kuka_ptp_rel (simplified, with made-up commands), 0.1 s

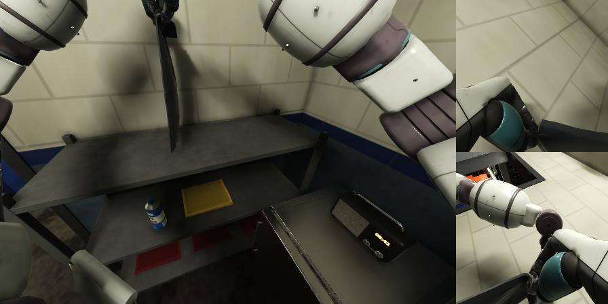R joints 107 0 -55 94 63 -50 2, 519 408 1644, 53 59 -61, -17 78 60, 0, tips 21 53 153, 24 74 155, 9 56 79. L joints 128 73 -75 92 68 -68 16, 682 565 1651, 55 19 -81, -83 3 -56, 0, tips 15 -47 153, 25 -64 155, 9 -56 78. Torso joints 562. Head 25 33. Camera 118 37 1562, 76 35 -54, 42 -91 0

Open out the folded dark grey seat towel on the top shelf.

R: GRIP(0.2)
L: PTP_REL {A1 0.02, A2 0.02, A3 0.01, A4 0.05, A5 0.00, A6 -0.03, A7 0.02}
